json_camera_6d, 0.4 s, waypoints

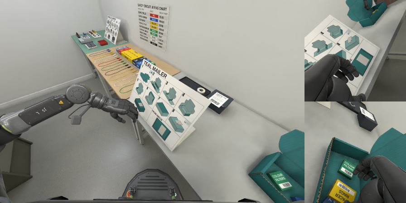R 534 325 295, 0 67 74, -14 -74 66, 61, tips 15 9 124, 21 84 126, 4 84 125, -12 84 122, -28 86 109. L -111 90 479, 26 65 72, -96 17 20, 38, tips 15 -20 124, 21 -73 125, 4 -73 125, -12 -73 121, -28 -75 109. Base. Camera 1383, 0 -67 -74
{"right": {"position": [0.534, 0.325, 0.295], "rotation": [-0.991, 0.104, -0.089, -0.137, -0.738, 0.661], "gripper": 0.061, "thumb": [0.015, 0.009, 0.124], "index": [0.021, 0.084, 0.126], "middle": [0.004, 0.084, 0.125], "ring": [-0.012, 0.084, 0.122], "little": [-0.028, 0.086, 0.109]}, "left": {"position": [-0.111, 0.090, 0.479], "rotation": [-0.010, 0.743, -0.669, -0.964, 0.170, 0.203], "gripper": 0.038, "thumb": [0.015, -0.020, 0.124], "index": [0.021, -0.073, 0.125], "middle": [0.004, -0.073, 0.125], "ring": [-0.012, -0.073, 0.121], "little": [-0.028, -0.075, 0.109]}, "base": [0.000, 0.000, 0.000]}

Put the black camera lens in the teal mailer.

{"right": {"position": [0.506, 0.282, 0.321], "rotation": [-0.974, 0.169, -0.148, -0.225, -0.726, 0.650], "gripper": 0.060, "thumb": [0.015, 0.009, 0.124], "index": [0.021, 0.085, 0.126], "middle": [0.004, 0.084, 0.125], "ring": [-0.012, 0.084, 0.121], "little": [-0.028, 0.087, 0.109]}, "left": {"position": [-0.111, 0.090, 0.479], "rotation": [-0.010, 0.743, -0.670, -0.964, 0.170, 0.203], "gripper": 0.038, "thumb": [0.015, -0.021, 0.124], "index": [0.021, -0.073, 0.125], "middle": [0.004, -0.073, 0.125], "ring": [-0.012, -0.073, 0.121], "little": [-0.028, -0.075, 0.109]}, "base": [0.000, 0.000, 0.000]}
